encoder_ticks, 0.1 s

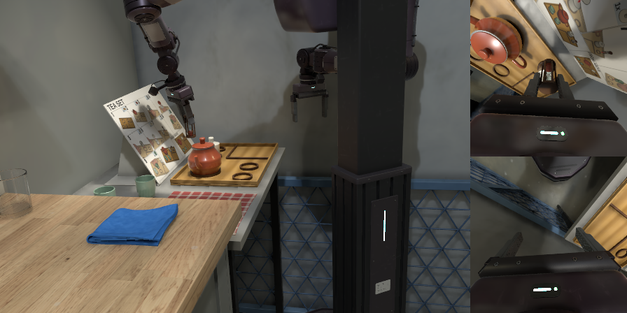R joints -4 1 -14 99 1 -95 14, 422 -138 131, 0 0 -100, 0 100 0, 110. L joints 68 52 -94 76 -59 4 34, 518 288 162, 4 -24 -97, 98 19 -1, 35. Torso joints 930. Base. Camera -1028 701 515, 89 -33 -30, -37 -93 -7
2002,2061,1888,3177,2054,967,2203,110,2826,2634,984,2909,1376,2092,2431,35,930,0,0,2048

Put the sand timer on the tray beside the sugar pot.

2002,2061,1887,3179,2054,965,2203,110,2832,2534,974,2826,1392,2084,2524,0,929,0,0,2048
